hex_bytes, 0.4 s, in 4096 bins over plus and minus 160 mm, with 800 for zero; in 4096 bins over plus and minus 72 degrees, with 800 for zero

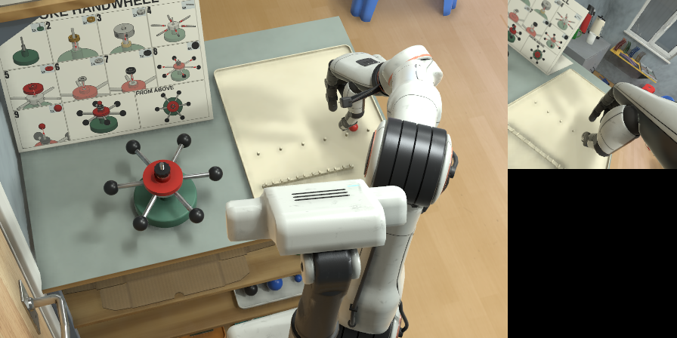R 219 1339 1012, -8 100 -4, -38 1 92, 14, tips 21 41 176, 22 92 178, 9 62 105, -14 57 93, -30 56 84. Base. Camera 2333, 3 84 54, 100 -3 0

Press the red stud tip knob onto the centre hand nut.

5B48569187F17887C9E13800800800800800800800800800800800800800800800800800800
